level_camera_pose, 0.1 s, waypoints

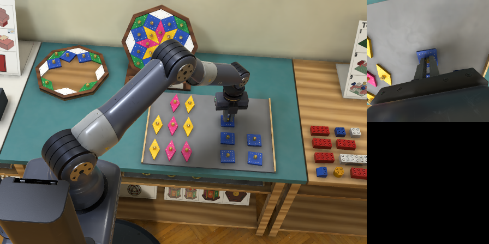R 209 1263 1005, 0 100 0, 100 0 8, 11. Base. Camera 1296, 3 79 61, 100 -4 0
R552816501500600500600500508011 B500500500

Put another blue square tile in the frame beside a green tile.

R547808502500600500600500508000
